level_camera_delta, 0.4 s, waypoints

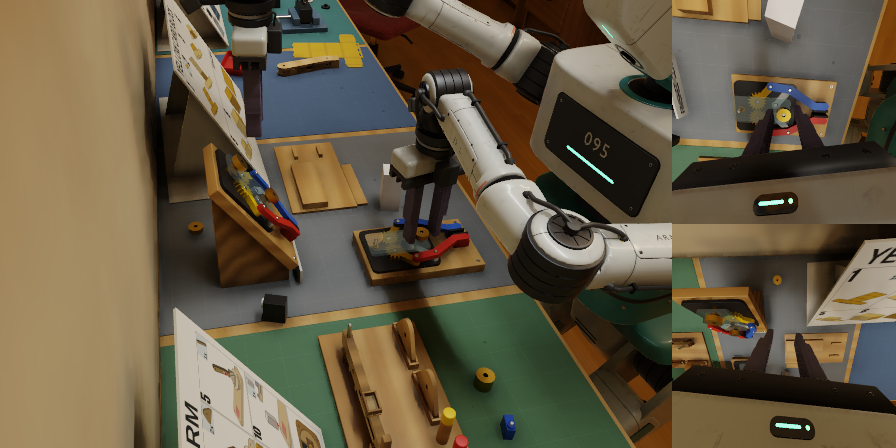R -109 496 857, 0 100 0, -6 0 100, 40. L 174 647 776, 1 100 1, 90 -1 44, 38. Base. Camera 700, 3 64 77, 100 -5 0

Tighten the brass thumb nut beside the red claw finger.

R500500500 L500500499500463500500 B500500500
